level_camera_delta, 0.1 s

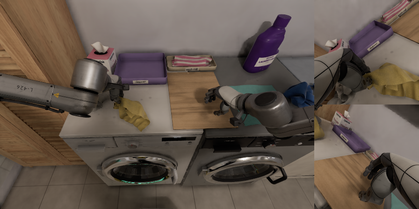R 228 480 406, -11 96 27, -37 -29 88, 41, tips 14 22 134, 25 80 135, 6 79 135, -11 80 132. L -156 451 418, 0 100 0, 0 0 -100, 0, tips 18 -44 133, 25 -61 136, 6 -59 135, -11 -55 132. Base. Head 0 49. Camera 551, 0 75 66, 100 0 0

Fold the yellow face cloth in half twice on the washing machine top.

R500500500500500500501t501500500i500500500m500500500r500499500 L478529500500500500500t501487495i498511496m500503498r500500500 B500500500
